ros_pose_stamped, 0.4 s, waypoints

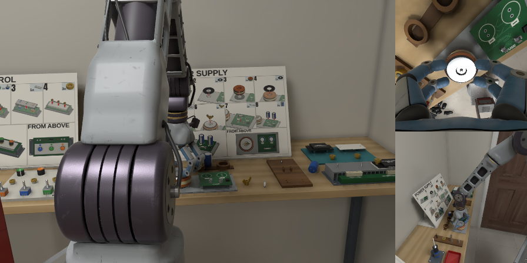R 763 237 42, 0 0 -100, -10 -99 0, 47, tips 19 -32 131, 18 31 131, -18 31 131, -18 -31 131. Base. Camera -15 -300 476, 81 49 -32, 51 -86 -2
pose: {position: {x: 0.7629, y: 0.2366, z: 0.0422}, orientation: {x: -0.999, y: 0.051, z: -0.001, w: 0.001}}
gripper: {position: 0.0465}
thumb: {thumb_x: 0.0186, thumb_y: -0.0315, thumb_z: 0.1309}
index: {index_x: 0.0184, index_y: 0.0310, index_z: 0.1306}
middle: {middle_x: -0.0184, middle_y: 0.0310, middle_z: 0.1308}
ring: {ring_x: -0.0184, ring_y: -0.0309, ring_z: 0.1308}
base: {forward: 0.0000, left: 0.0000, turn_left: 0.000}

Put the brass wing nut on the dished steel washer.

pose: {position: {x: 0.7629, y: 0.2366, z: 0.0508}, orientation: {x: -0.999, y: 0.051, z: -0.001, w: 0.001}}
gripper: {position: 0.0459}
thumb: {thumb_x: 0.0186, thumb_y: -0.0305, thumb_z: 0.1309}
index: {index_x: 0.0184, index_y: 0.0313, index_z: 0.1305}
middle: {middle_x: -0.0184, middle_y: 0.0314, middle_z: 0.1308}
ring: {ring_x: -0.0184, ring_y: -0.0314, ring_z: 0.1307}
base: {forward: -0.0002, left: -0.0002, turn_left: 0.000}
